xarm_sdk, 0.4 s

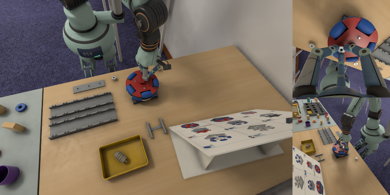R 406 300 98, -1 0 -100, 11 -99 0, 14, tips 0 -15 146, 13 7 146, -14 8 146. Base. Camera 791 215 572, -49 11 -86, 17 98 3
arm.set_servo_cartesian([406.0, 300.2, 98.0, 179.9, 0.4, 6.2])
arm.set_gripper_position(85)
arm.move_thumb(0.0, -14.8, 146.3)
arm.move_index(13.1, 7.4, 146.0)
arm.move_middle(-13.6, 7.5, 146.3)
base.move(0.0, 0.0, 0.0)

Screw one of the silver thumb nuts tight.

arm.set_servo_cartesian([405.7, 299.3, 99.7, 179.4, 0.4, -37.7])
arm.set_gripper_position(2)
arm.move_thumb(0.0, -10.3, 143.8)
arm.move_index(6.3, 3.0, 142.4)
arm.move_middle(-6.8, 4.1, 143.5)
base.move(-0.1, -0.1, 0.0)
